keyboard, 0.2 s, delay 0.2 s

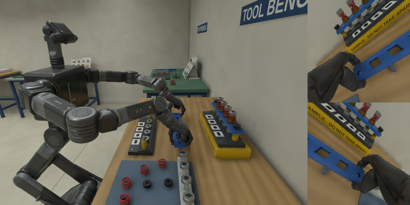R 104 462 685, 0 100 0, 100 0 -8, 46, tips 15 17 124, 24 78 126, 7 78 126, -10 41 57, -22 41 52. L 129 462 1004, 0 100 0, -100 0 7, 46, tips 15 -15 124, 24 -77 126, 7 -77 125, -10 -42 56, -22 -42 51. Base. Camera 1359, -1 35 94, 100 4 0

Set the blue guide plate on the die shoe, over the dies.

R> a1 r6 x15 L> a1 r6 x15
